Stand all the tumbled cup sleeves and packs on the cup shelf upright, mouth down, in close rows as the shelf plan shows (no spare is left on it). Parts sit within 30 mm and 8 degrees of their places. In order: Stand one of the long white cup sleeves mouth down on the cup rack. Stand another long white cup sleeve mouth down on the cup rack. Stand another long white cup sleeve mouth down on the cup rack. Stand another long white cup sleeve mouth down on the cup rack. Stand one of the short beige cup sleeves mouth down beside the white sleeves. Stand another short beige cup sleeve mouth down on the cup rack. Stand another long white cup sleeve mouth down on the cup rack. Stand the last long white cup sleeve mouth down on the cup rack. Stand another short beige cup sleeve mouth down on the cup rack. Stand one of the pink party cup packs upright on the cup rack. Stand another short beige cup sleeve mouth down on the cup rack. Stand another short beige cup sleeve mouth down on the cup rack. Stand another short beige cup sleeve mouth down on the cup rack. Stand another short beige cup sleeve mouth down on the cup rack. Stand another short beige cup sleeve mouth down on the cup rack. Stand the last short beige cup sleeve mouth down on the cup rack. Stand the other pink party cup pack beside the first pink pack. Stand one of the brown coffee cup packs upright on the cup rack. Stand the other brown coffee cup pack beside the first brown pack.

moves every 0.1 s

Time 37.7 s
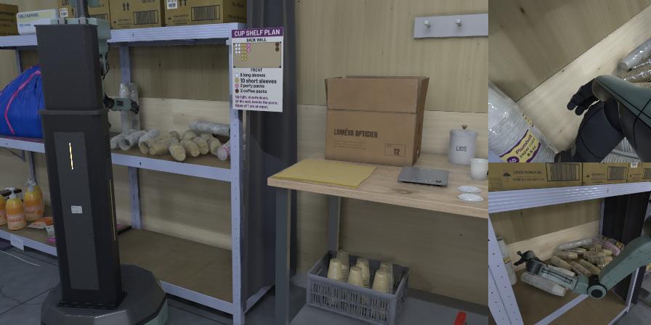C513 R319567934495546589599492510080t513509648i527606650m505608650r483606645e312581803

R557492475484499490500
R559493478482498490500
R559493480482497490500
R559494480482497490500
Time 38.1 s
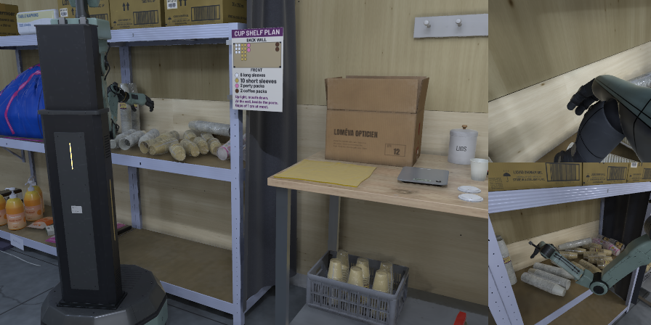C513 R344565924500568574596480518080t513509648i527607650m505608650r483606645e322584801

R559494481482496490500
R560493481482496490500
R560494482482495490500
R559494482483494491500
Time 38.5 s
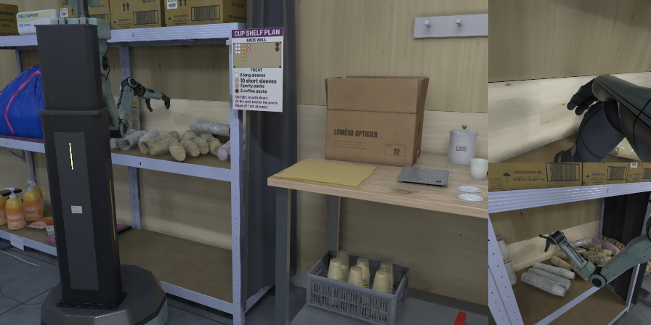C513 R371563916507585553591473532080t513509648i527607650m505608650r483606645e334583804

R559494482483494491500
R559495481483494491500
R559496481483493491500
R559498482483493491500
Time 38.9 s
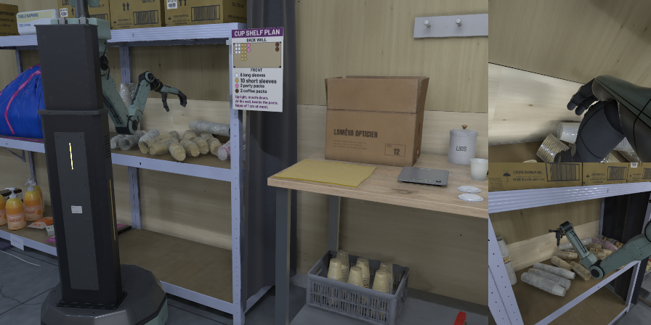C513 R397562907514594530583472549080t513509648i527607650m505608650r483606645e347579807

R560498483483492492500
R559499482483491492500
R557501481484492492500
R555504482484492493500
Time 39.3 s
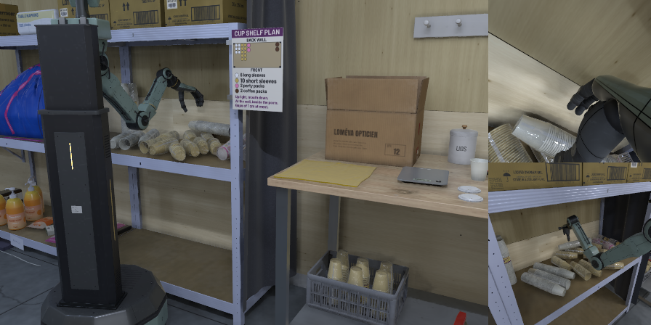C513 R423563899523597508572478566080t513509648i527607650m505608650r483606645e361573809

R550508484486492494500
R543512487489493494500
R532516491492495496500
R521519495495497497500
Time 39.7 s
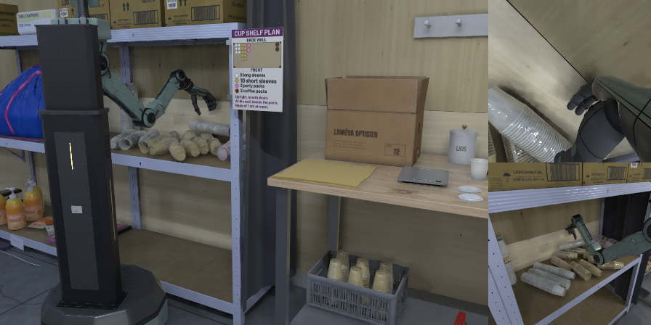C513 R441569894529595494564485575080t513509648i527607650m505608650r483606645e371569808

R510516498
hold
R500501500500500500500
hold
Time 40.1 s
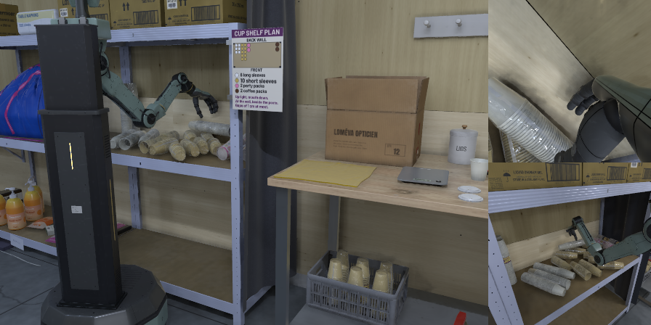C513 R442573893530595493563485576080t513509648i527607650m505608650r483606645e371570807

Rt504498500m500498500r500501500
R500507500t506495501i500502500m500501500r500503500
R502518500
R504526500
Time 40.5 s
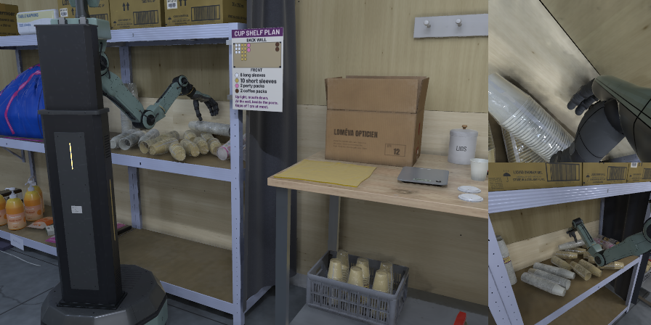C513 R443578893530595493563485576085t518504649i527608650m505608650r483608645e371572806

R505530499
R504529499
R504525501
R503520501
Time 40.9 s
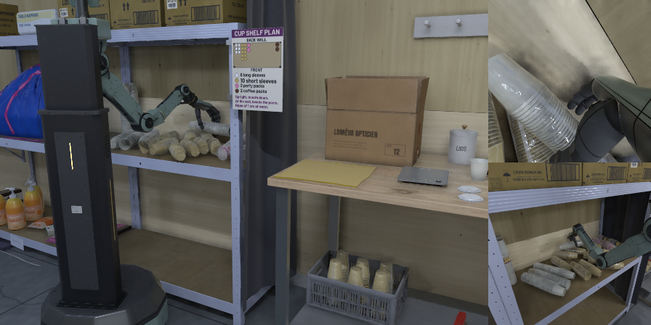C513 R445590893530595493563485576086t519504649i528608650m505609650r483609645e369575802

R503515501
R502509501
hold
hold
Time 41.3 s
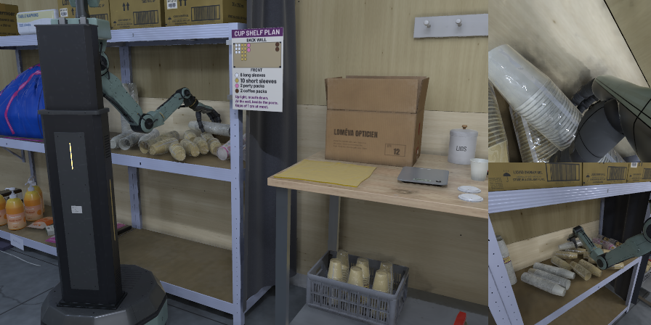C513 R446593894530595493563485576086t519504649i528608650m505609650r483609645e369576801

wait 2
Ri500498500m500498500r500498500
Rt501503500i500495500m500495500r500495500
hold
Ri500495500m500495500r500495500
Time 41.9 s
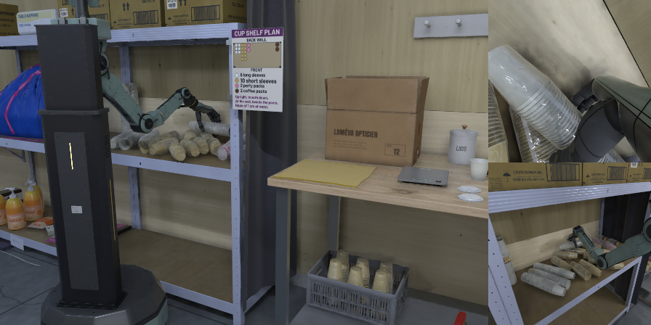C513 R446593894530595494563485576079t519506649i527604650m505604650r483604645e369576801

Rt500503500i500495500m500495500r500495500
Ri500495500m500495500r500495500
Rt500503500i500495500m500495500r500495500
Rt500503500i500495500m500495500r500495500
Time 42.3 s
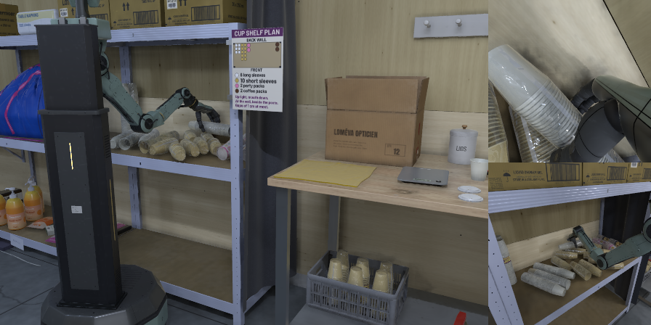C513 R446593894530595494563485576071t519509649i527598650m505599650r483598645e369576801

Ri500495500m500495500r500495500
Rt500503500i500495500m500495500r500495500
Rt500499500i499500500m500495500r500495500
Rt500508499i500496499m500498499r500496500
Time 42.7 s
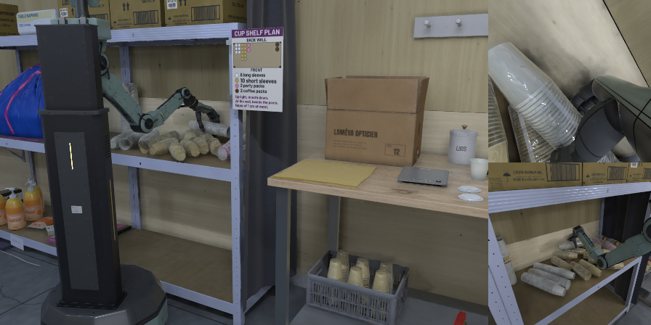C513 R446593894530595494563485576067t520509649i527595650m505594650r483592645e369576801

Rt501524497i500488498m500494498
Rt502540493i500479496m500491497
Rt502541492i500478496m500489497r501494499
Rt502542491i499474495m500485497
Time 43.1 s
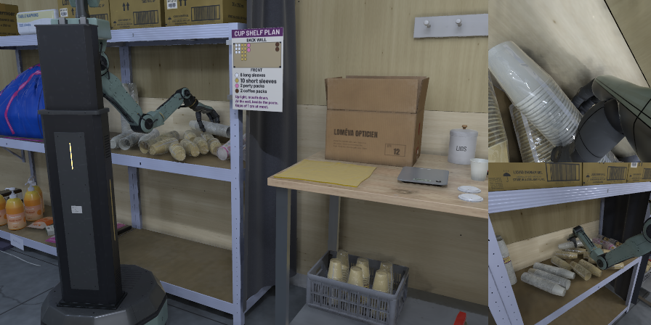C513 R446593894530595493563485576062t521513649i527594650m505594649r484592645e369576801

hold
Rr500494499
Rt501542491r500494499
hold
hold
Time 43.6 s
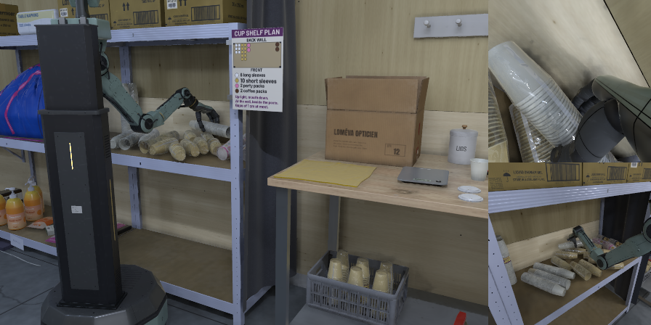C513 R446593894530595494563485576061t521513649i526593650m505592650r483590645e369576801

R500492500
R499482499
R493472499501501501500
R484466500503501502500
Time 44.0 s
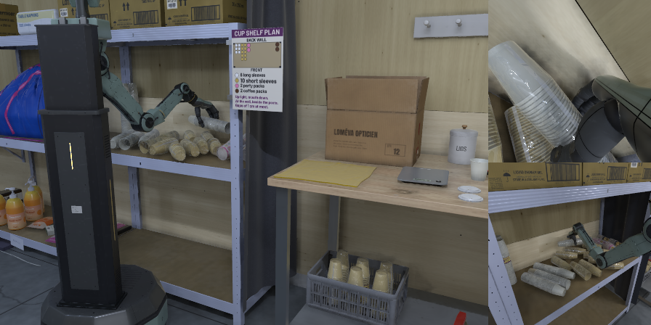C513 R444584894529595495564484575061t521512649i526593650m505592650r483590645e370574803

R477467502505501503500
R472473503506502505500
R478483502504502504500t500543490m501487497
hold
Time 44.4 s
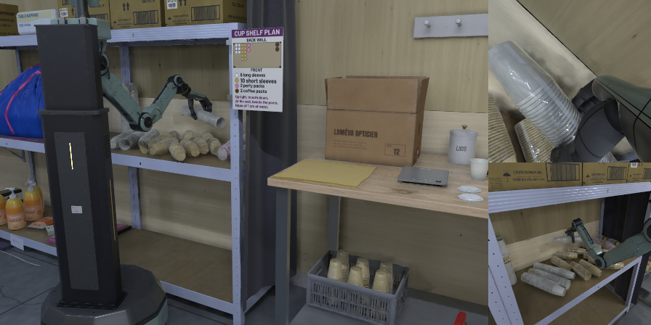C513 R434574895525597502566482573061t521513649i526593650m505592650r483590645e367574804

R498500500500500501500
R500500500
hold
R490495502501501501500
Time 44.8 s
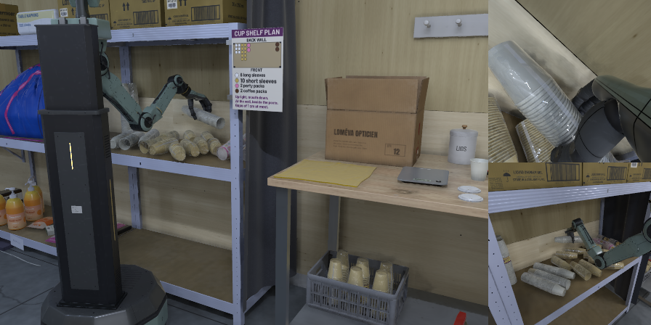C513 R434574895524597502567483573061t521513649i526593650m505593650r483590645e367574804

R475489506503502502500
R461484510506503503500
R451482512510505505500
R446481513512507507500t499543490
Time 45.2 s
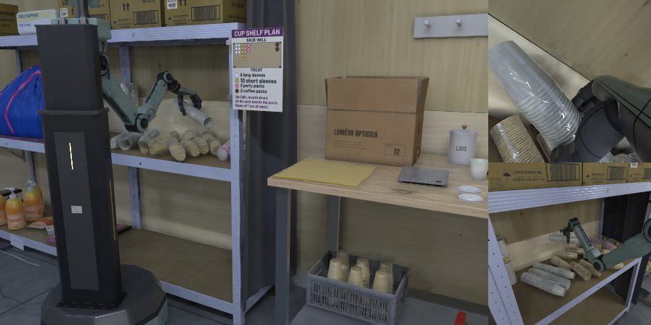C513 R415567900518598513572478566061t520513649i526593650m505593650r483590645e360576806

R443481514513507508500
R441482514515507510500
R441482514515507511500
R441482514515507511500
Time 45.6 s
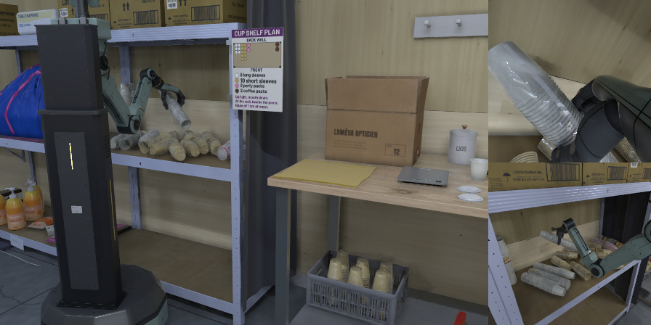C513 R389559906506594533582476552061t519513649i526592650m505593650r483590645e349578807

R441484514516508511500
R440485514516507512500
R440485514516507512500
R440486514515507513500
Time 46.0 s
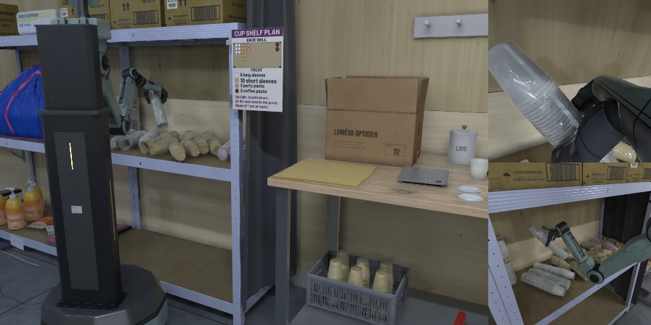C513 R363551912495583556591481536061t519513649i526592650m505593650r483591645e336580808

R440487515515506514500
R439487516516506514500
R439489515516506514500
R439493515516506514500
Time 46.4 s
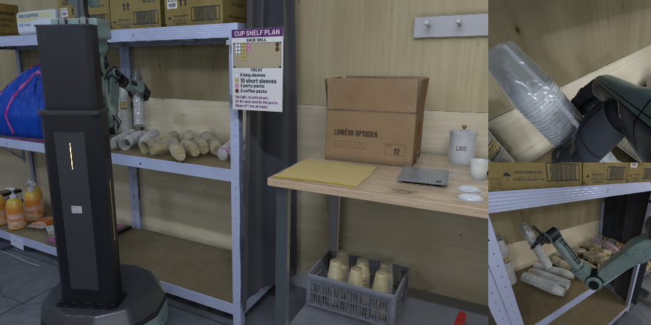C513 R336546919486565575597494523061t519513649i526592650m505593650r483591645e323579808

R439497517517506514500
R440504519517505512500
R442513521516505510500
R449524522514504504500
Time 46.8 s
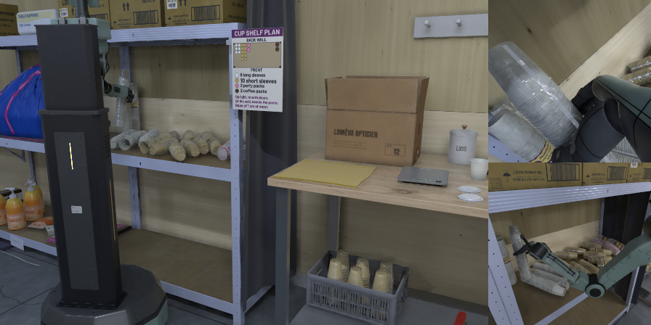C513 R310549928484542590599506515061t519513649i526592650m505593650r483591645e311579805

R460534522513503497500
R473538521510501493500
R484536519506499491500
R492528516503499492500
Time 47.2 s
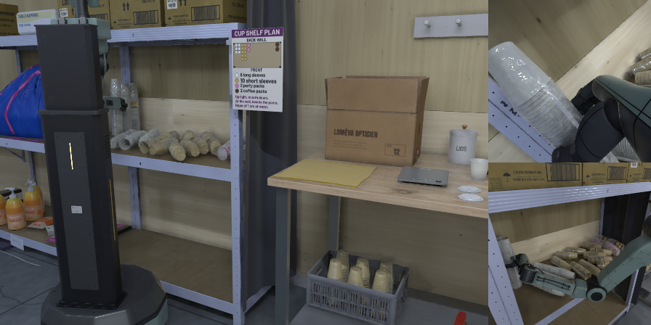C513 R298564937489531594599493514061t518513649i526592650m505593650r483591645e305579803

R496520513502500495500
R499511509
hold
hold
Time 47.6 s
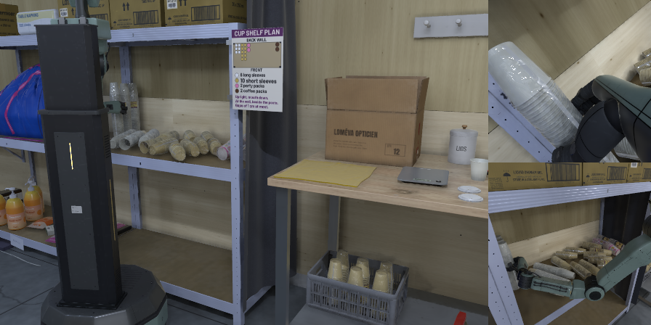C513 R297568940490530595599490514061t518513649i526592650m505593650r483591645e305578805

Rt502543491
hold
R500500500
R500501502
R500502504
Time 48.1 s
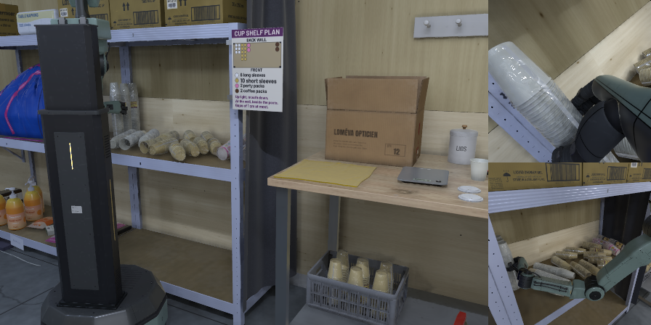C513 R297569940490530595599490514061t518512649i526592650m505593650r483591645e305578805

R499502505500500501500
R499502505
R499502504
R500503502
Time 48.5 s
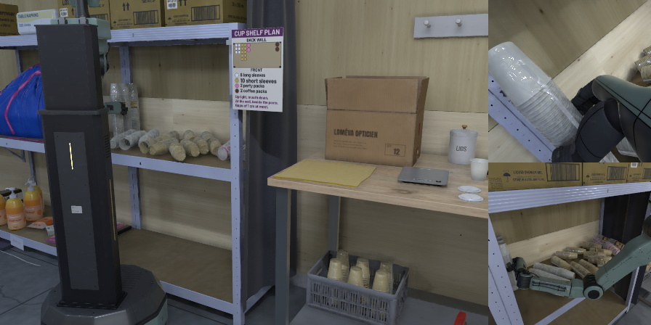C513 R297570943490530595599490514061t518512649i526592650m505593650r483591645e304576807

R501503500t503543490i500477495
R501503499
R500504499
R500505500
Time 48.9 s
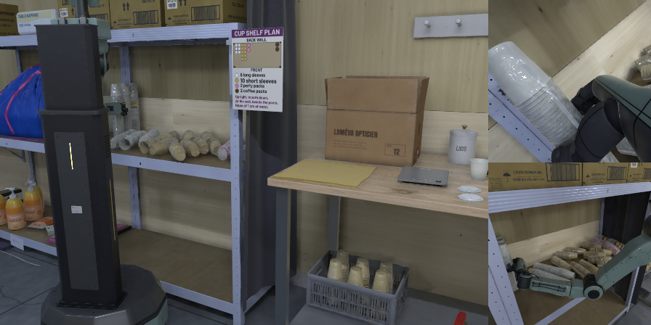C513 R297571943490530595599490514061t519513649i527592650m505593650r483591645e304576807

R500499500
hold
hold
hold
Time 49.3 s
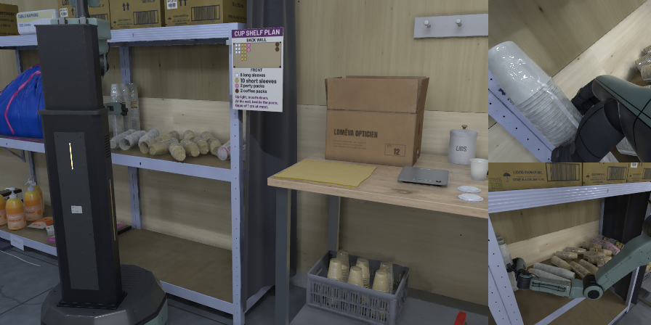C513 R297571943490530595599490514061t520513649i527592650m505593650r483591645e304576807

hold
hold
Rt496506499i500507500m500510500r500510500
Rt493483499i500515500m500512500r500514500
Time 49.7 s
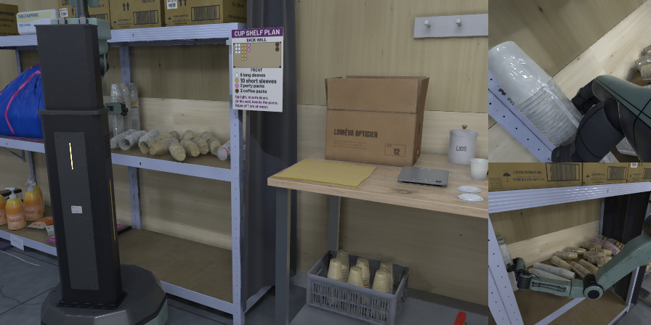C513 R297571943490530595599491514064t519514648i527597650m505597650r483595645e304576807

Ri499517500m500513500r501515500
Rt496482499i499515499m500510500r500510500
Rt499493499i500501500m500501500r501500500
R500501500t500501499i501493500m500496500r500496500
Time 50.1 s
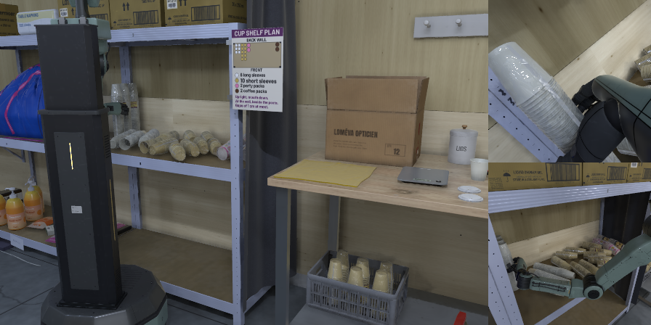C513 R297571943490530595599491514094t513496648i526610649m505607650r484605645e304576807

Rt500505500i501490501r500494500
Rt500507500m500496500
Rt500505501
hold
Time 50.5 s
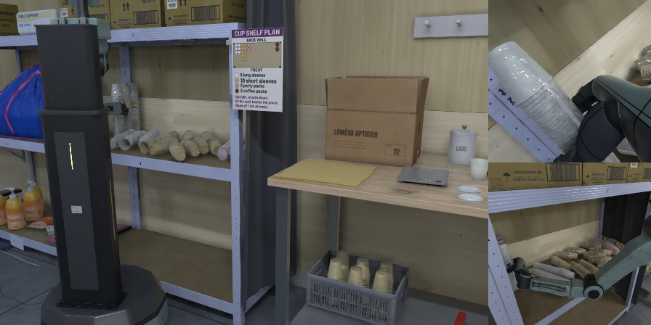C513 R297571943490530595599491514081t513502648i527602650m505602650r484601645e304576807

Rt500502501
Rt500501500
R500499498
R501498489
R502497478
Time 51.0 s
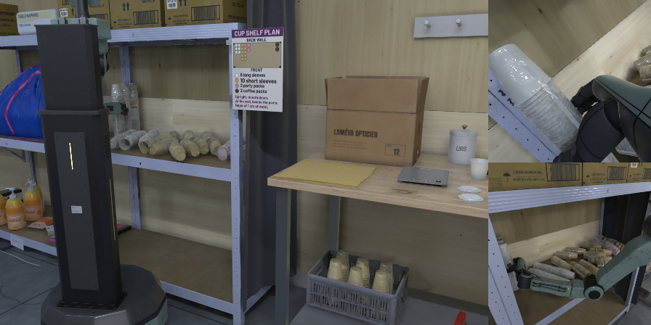C513 R297571941490530595599491513079t513504648i527602650m505602650r484601645e305578805

R503495467499499500500
R506494460498498499500
R512494465495493495500
R517495475492487490500
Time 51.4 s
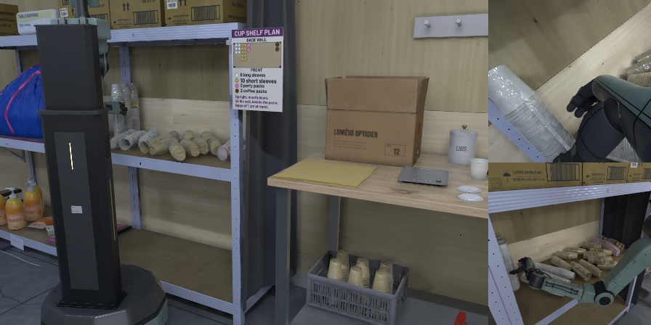C513 R300568925486535593597488519079t513504648i527602650m505602650r484601645e310587792

R520496484491484488500
R520497488491484488500
R519498490492484488500
R519499491492484488500
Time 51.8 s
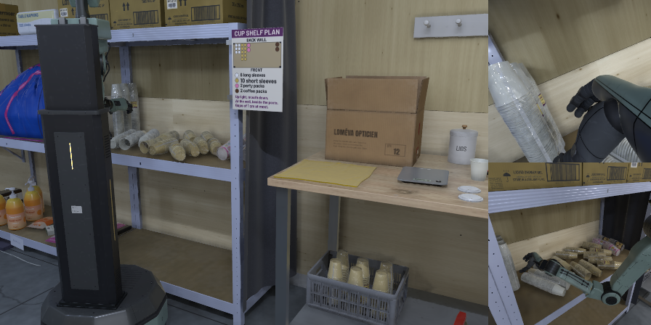C513 R308568919472551581586475545079t513504648i527602650m505602650r484601645e319593785

R520499492493483487500
R520500493494483486500
R520500493495483486500
R520499493496482487500
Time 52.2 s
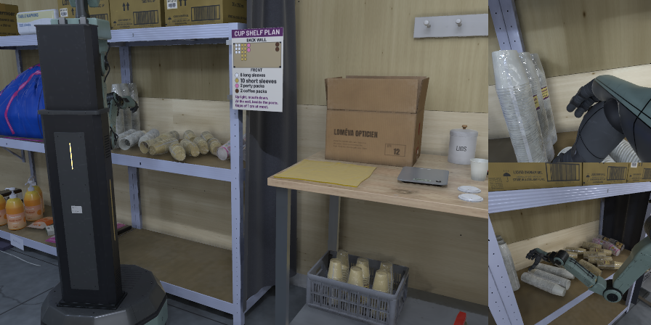C513 R315568916465565567565465568079t513504648i527602650m505602650r484601645e326594783

R521500493496482487500
R521502493497481486500
R521502493498480486500
R522501493499480486500
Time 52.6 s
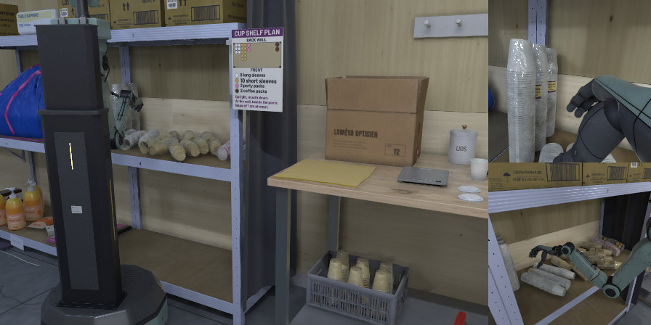C513 R324569912462576553534458584079t513504648i527602650m505602650r484601645e334594784

R522502493500479487500
R522503493500478487500
R523504493501478486500
R523505493502477487500
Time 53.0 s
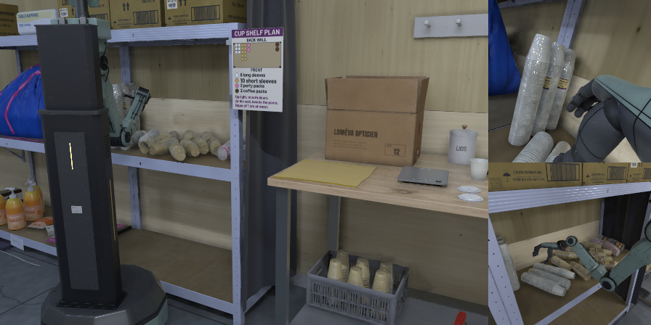C513 R333571908464583542495453588079t513504648i527602650m505602650r484601645e343591789

R523505492503476487500
R523505492503476488500
R522505492504475488500
R522506492505475489500
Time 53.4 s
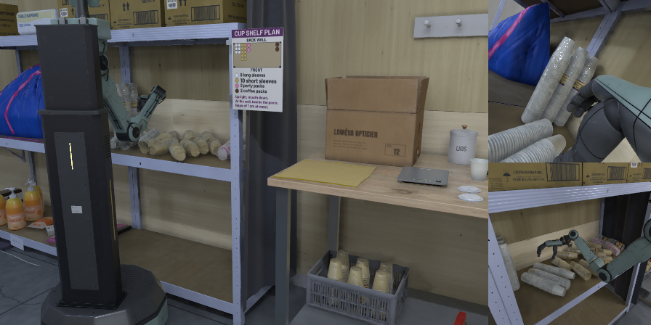C513 R343573904466588534455453576079t513504648i527602650m505602650r484601645e353585796

R522507492505476489500
R521507492505476490500
R520508492505475490500
R520509492506475490500
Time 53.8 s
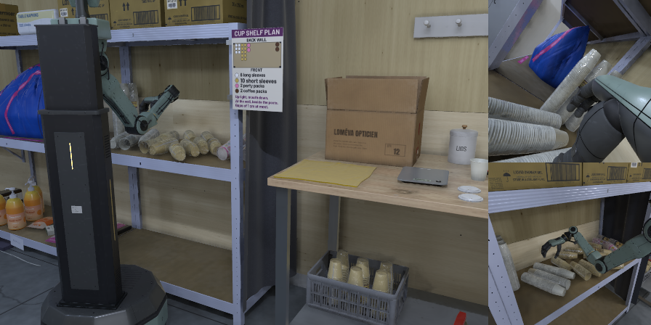C513 R352577899468590531424456548079t513504648i527602650m505602650r484601645e363577803

R519509492506475491500
R517510492506476492500
R513512493505479493500
R510514495504481494500
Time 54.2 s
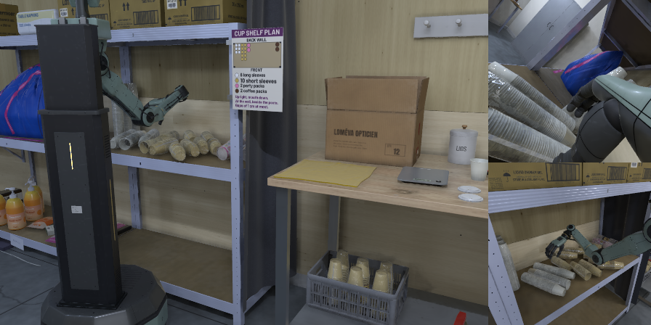C513 R360582895468590528408463512079t513504648i527602650m505602650r484601645e369568811

R505516497504486495500
R500519499502491497500
R498515500501495498500
hold
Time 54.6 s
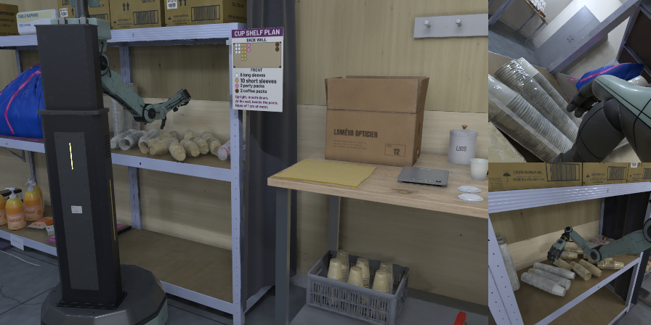C513 R362589894468591527406467496079t513504648i527602650m505602650r484601645e370564814

hold
R495510502t506501501i500503500m500503500r500505500
R490522504
R488528505500501499500t505504501r500504500
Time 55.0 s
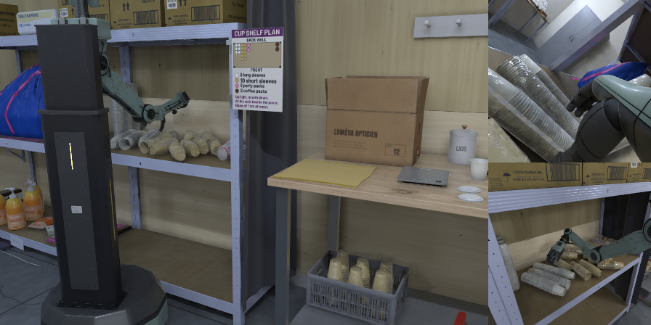C513 R360594894468591527405468495081t517504649i527604650m505604650r484604645e369565813

R489528505t502503500
R490525504
R492522503
R494518502
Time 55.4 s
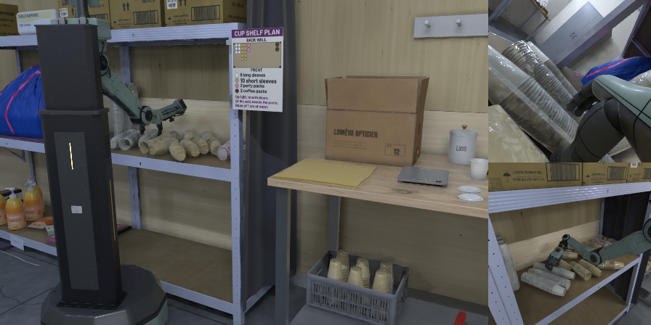C513 R355606896469591527405469496078t519507649i527604650m505605650r484605645e366567813

R496513501
R498506500
hold
hold
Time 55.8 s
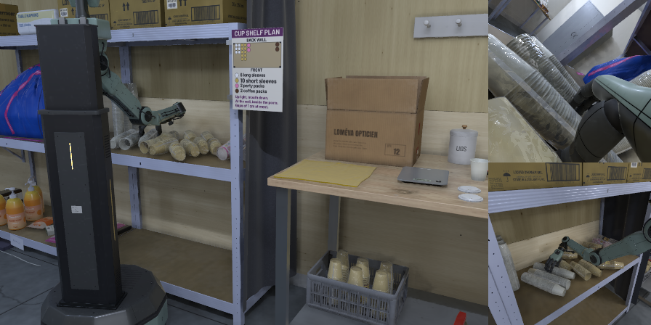C513 R354609897469591528405469496078t519507649i527604650m505605650r484605645e365568813

R500500500t500503500i500498500m500496500r500496500
Rt500504500i500497500m500495500r500495500
Rt500504500i500497500m500495500r500495500
Rt500504500i500496500m500495500r500495500
Rt500504500i500496500m500499500r500495500
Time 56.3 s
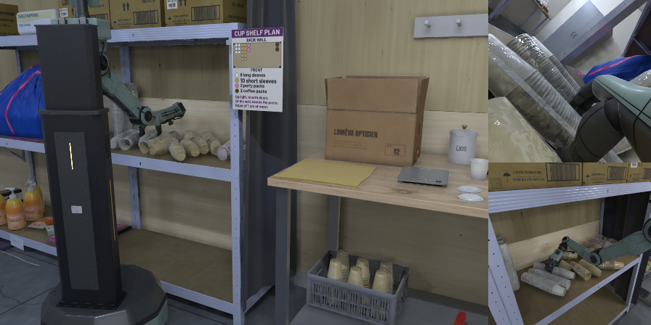C513 R354609897469591528405469496070t519511649i527601650m505600650r484600645e365568813

Rt500504500i500496500r500495500
Rt500499500i500496500m500501500r500495500
Rt500506500i500497500m500497500r500498500
Rt501522498i500489499m500493499r500497500
